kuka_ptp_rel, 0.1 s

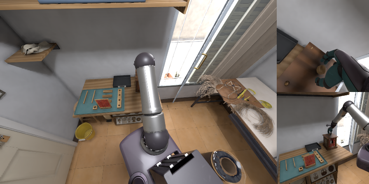R joints 18 57 -16 69 29 20 -19, 685 -301 240, 0 0 -100, 89 -46 0, 52, tips 15 13 124, 24 80 125, 6 80 125, -10 40 66, -22 39 60. Torso joints 833. Camera 10 118 912, 54 -28 -79, -46 -89 0

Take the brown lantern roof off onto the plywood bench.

PTP_REL {A1 0.12, A2 -0.08, A3 0.10, A4 0.13, A5 0.00, A6 -0.06, A7 -0.13}
GRIP(42.9)
SET_thumb({thumb_x -0.1, thumb_y 2.6, thumb_z 0.0})
SET_index({index_x 0.0, index_y -2.6, index_z 0.0})
SET_middle({middle_x 0.0, middle_y -2.6, middle_z 0.0})
